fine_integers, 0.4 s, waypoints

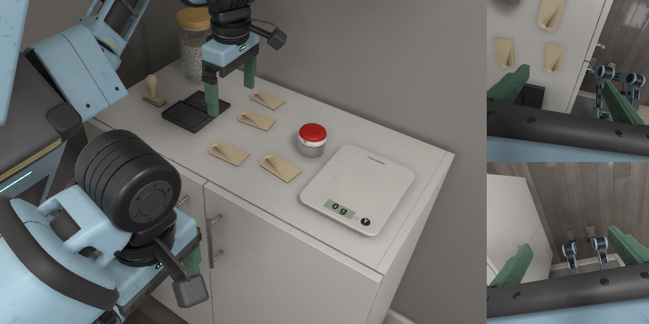R 497 41 189, 0 0 -100, 0 -100 0, 110. L 302 440 193, 0 0 -100, 3 -100 0, 106. Camera 742 -126 674, -43 60 -67, 81 59 1
49662,4115,18902,-31414,-3,-20,11000,30240,44002,19346,31407,463,17,10600

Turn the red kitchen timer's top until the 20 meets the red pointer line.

49676,4137,18888,-31417,-3,-14,11000,35412,52126,17320,31120,4259,-81,10000
